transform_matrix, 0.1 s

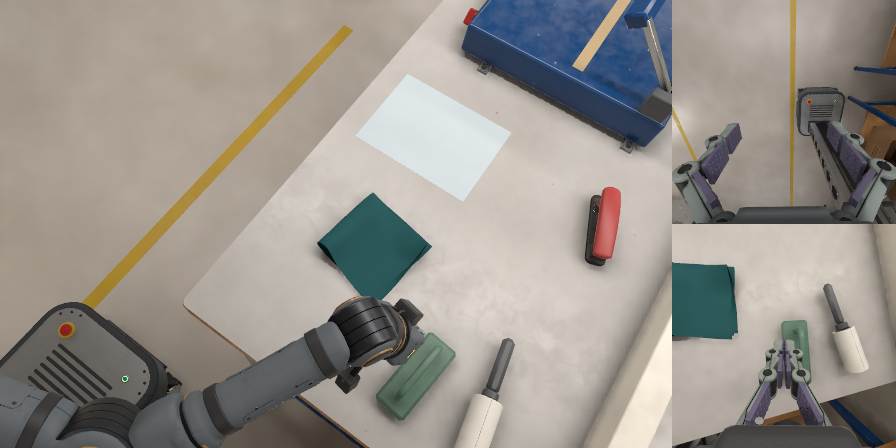R 515 -701 132, 39 -20 -90, -21 -97 13, 0. L 403 337 219, 0 0 -100, 0 -100 0, 106. Camera 279 -712 975, 34 23 -91, 59 -81 1
right matrix: 0.896 -0.209 0.392 0.515 -0.138 -0.970 -0.201 -0.701 0.423 0.126 -0.898 0.132; gripper: 0.000
left matrix: 1.000 0.000 -0.003 0.403 0.000 -1.000 0.000 0.337 -0.003 0.000 -1.000 0.219; gripper: 0.106

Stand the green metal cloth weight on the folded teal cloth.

right matrix: 0.897 -0.183 0.402 0.489 -0.106 -0.973 -0.205 -0.726 0.429 0.142 -0.892 0.128; gripper: 0.038
left matrix: 1.000 0.000 -0.001 0.401 0.000 -1.000 0.000 0.336 -0.001 0.000 -1.000 0.220
